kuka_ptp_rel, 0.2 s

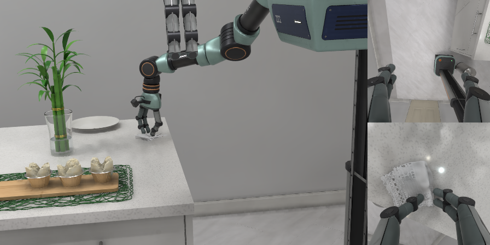R joints 11 49 54 47 -70 24, 423 -662 934, 9 -10 -99, 63 -76 13, 17, tips 0 -18 145, 12 17 146, -12 16 146. L joints -6 142 117 -43 63 -71, 411 361 1343, 0 0 -100, 0 -100 0, 126, tips 0 75 145, 12 -74 147, -12 -74 147. Torso joints 906. Camera 485 1097 1415, -10 -96 -25, -99 12 -4

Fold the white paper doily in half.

R: PTP_REL {A1 -5.87, A2 3.07, A3 7.89, A4 1.35, A5 2.08, A6 6.34}
R: GRIP(24.0)
R: SET_thumb({thumb_x 0.0, thumb_y -1.1, thumb_z 0.3})
R: SET_middle({middle_x 0.0, middle_y 1.0, middle_z 0.3})
L: PTP_REL {A1 0.30, A2 -0.30, A3 0.22, A4 -0.30, A5 0.17, A6 0.24}
